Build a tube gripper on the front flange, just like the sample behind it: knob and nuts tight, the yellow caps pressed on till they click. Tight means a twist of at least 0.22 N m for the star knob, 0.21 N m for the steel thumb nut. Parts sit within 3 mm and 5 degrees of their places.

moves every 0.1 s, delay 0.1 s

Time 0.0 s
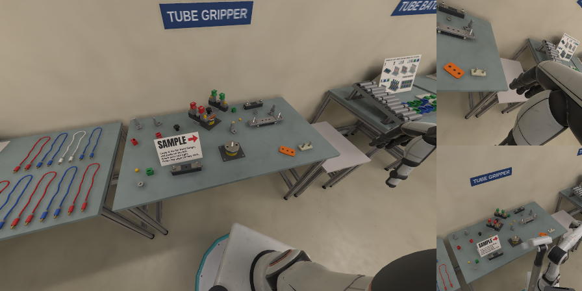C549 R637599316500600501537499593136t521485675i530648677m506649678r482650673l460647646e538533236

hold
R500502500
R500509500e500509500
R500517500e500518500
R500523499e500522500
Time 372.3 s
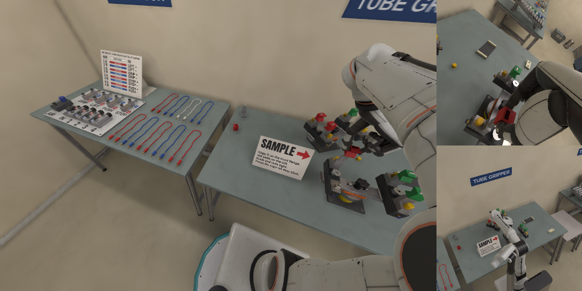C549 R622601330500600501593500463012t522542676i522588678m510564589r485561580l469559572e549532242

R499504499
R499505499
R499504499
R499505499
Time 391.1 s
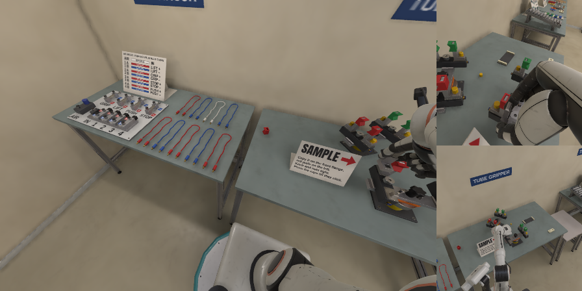C549 R654604320512591541596500471013t522542676i522588678m509564589r485561580l469560572e538533231

R517504465498504500500
R514507473498504499500
R509511481
R505512489
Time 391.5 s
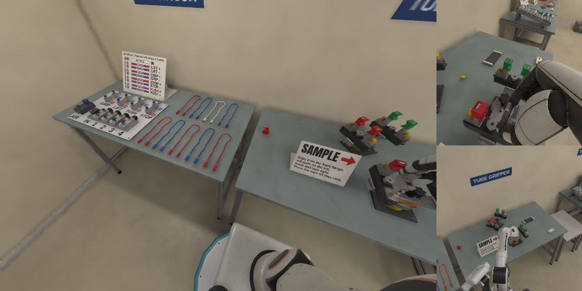C549 R661606306514591539594500466013t522542676i522588678m509564589r485561580l469560572e534533232

R503510495
R501507498
R500503500500501500500
hold
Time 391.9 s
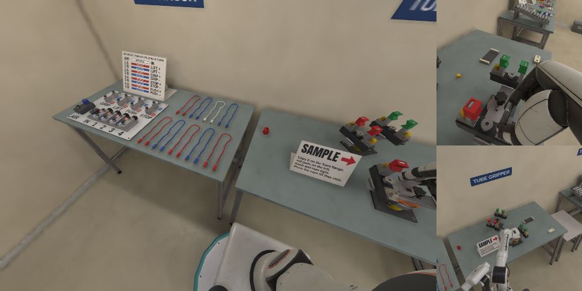C549 R662610304515591539594499466013t522542676i522588678m509564589r485561580l469560572e534533233

hold
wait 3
R499500500
hold
hold
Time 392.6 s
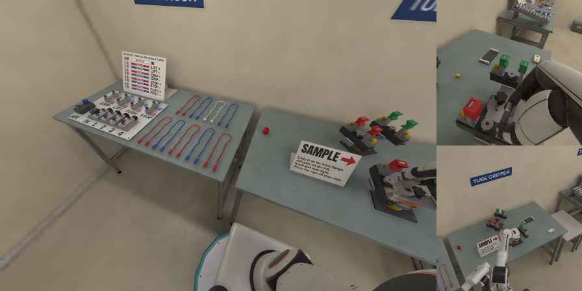C549 R662610304515591539594499465013t522542676i522588678m509564589r485561580l469560572e535533233

hold
R499500500
R497502500500499499500
R496504500
R497505500
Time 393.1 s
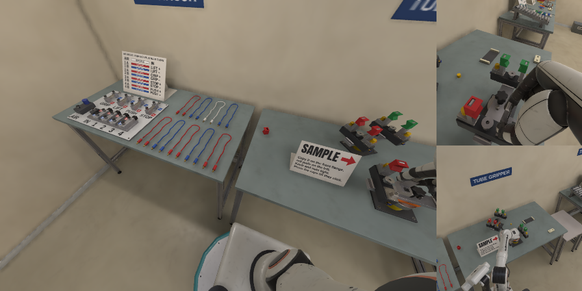C549 R661611304515591539594499466013t522542676i522588678m509564589r485561580l469560572e534533232

R499505500
R500506500
R501506500
R501506500
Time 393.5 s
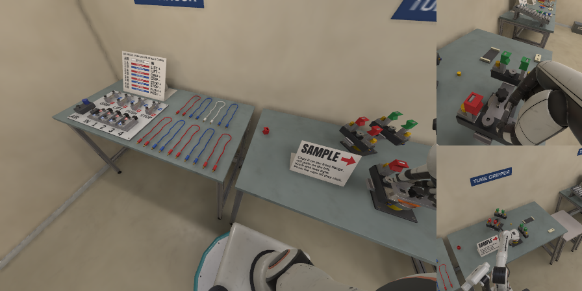C549 R660614304515591539594499466013t522542676i522588678m509564589r485561580l469560572e534533232

R500506499
R499505499
R499504500
R499505500
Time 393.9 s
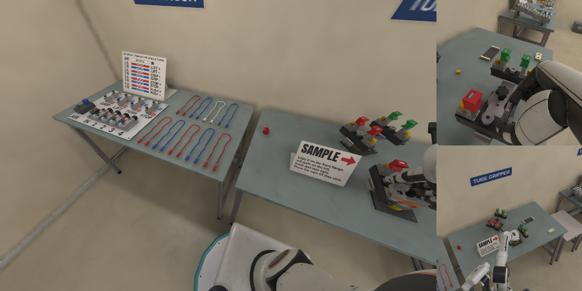C549 R660617304515591539594499466013t522542676i522588678m509564589r485561580l469560572e535533233

R499505500
R499506499
R500499500500500500500
hold
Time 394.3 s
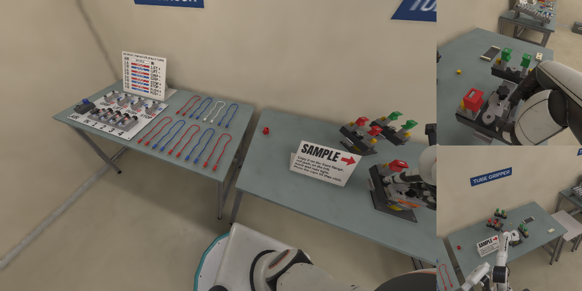C549 R661617304516591539594498466011t523543676i523588678m509564589r485561580l469560572e535533233

R499500499
hold
hold
hold
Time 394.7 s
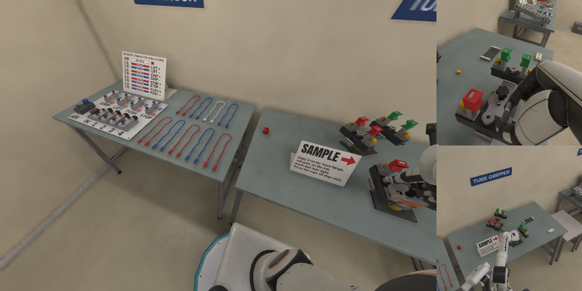C549 R660617304516591539594498466012t523543676i522588678m509564589r485561580l469560572e535533232

hold
R500499500
R500497500
R500497500499501501500
R500498501498503501500
R500501501498503500500
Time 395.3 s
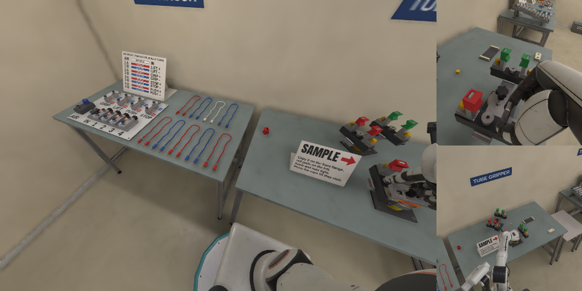C549 R660617304515591538594499465012t523543676i522588678m509564589r485561580l469560572e535533233

R500504500
R500506500t500515496i502484495
R500507499
R500498500
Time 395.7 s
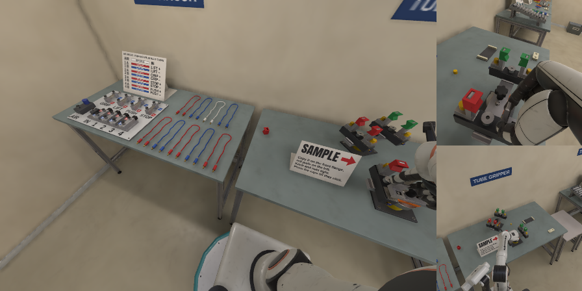C549 R661618304516592536593498463011t522543676i522587678m509564589r485561580l469560572e536533233

R500493500
hold
hold
Rt502516496
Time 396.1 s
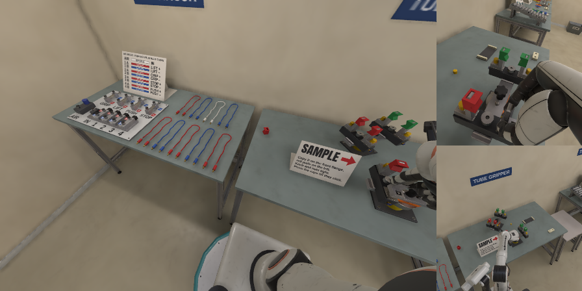C549 R661617304516592536593498463009t521544676i522585677m509564589r485561580l469560572e536533233

Rt502516496
R500499500
R500497500
R501496500500501501500
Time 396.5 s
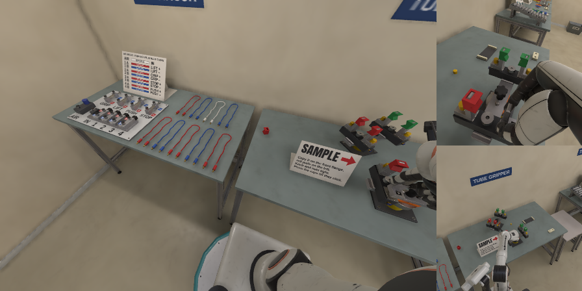C549 R661617304516592536593498463011t521543676i522586677m509564589r485561580l469560572e536533233

R502497500500502502500
R502500500499502502500
R500503500
R500505501
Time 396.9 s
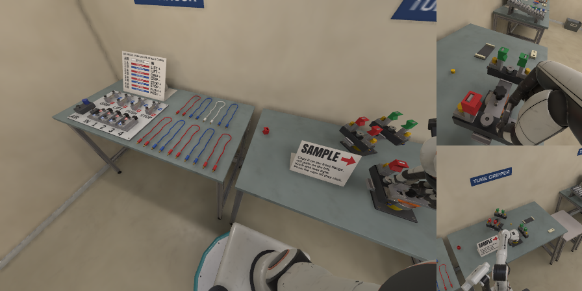C549 R661617304515592535592500461012t522542676i522587678m509564589r485561580l469560572e538533234

R500505500
R500504500
R500505499
R500506499
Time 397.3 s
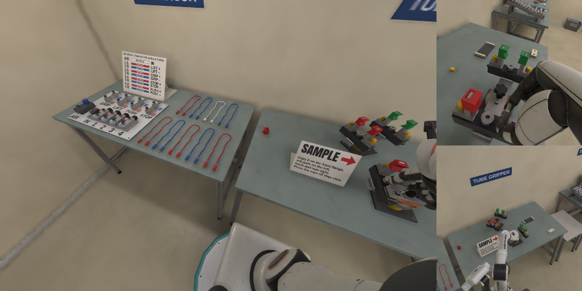C549 R661619304515592535592500461012t522542677i522587678m509564589r485561580l469560572e538533234

R500506499
R500506499
R500499500
hold
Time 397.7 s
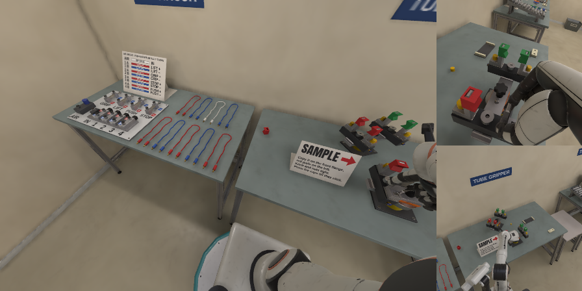C549 R661620304515592536592500461013t522542677i522587678m509564589r485561580l469560572e539533235

hold
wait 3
Rt501513497i502489497
R499499500t500504499i500497499
R500498500t500499500i500501500
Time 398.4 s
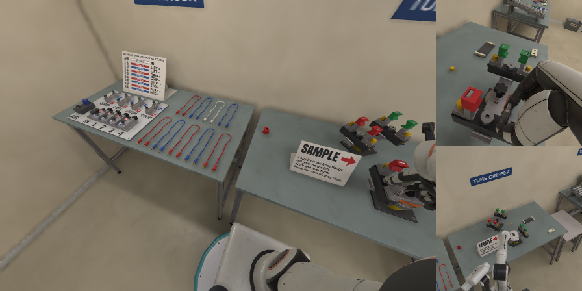C549 R661620304515592535592500461013t522542677i522587678m509564589r485561580l469560572e539533234

Rt500499500i500501500
R500498500t500498500i500501500
R500497500t501498500i500502500
R500494500t501494500i500507500m500500503r500499502l500499502
